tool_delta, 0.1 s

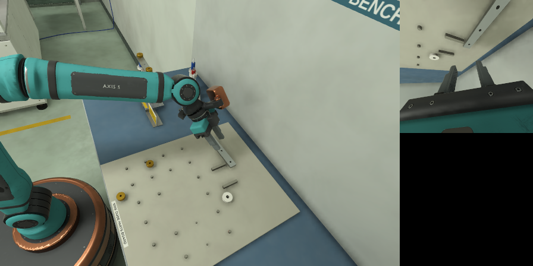R 121 571 462, 59 78 -21, 33 0 94, 42. Base. Camera 701, 7 75 65, 100 -10 0

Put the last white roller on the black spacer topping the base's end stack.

R481441541506500506504 B500500500
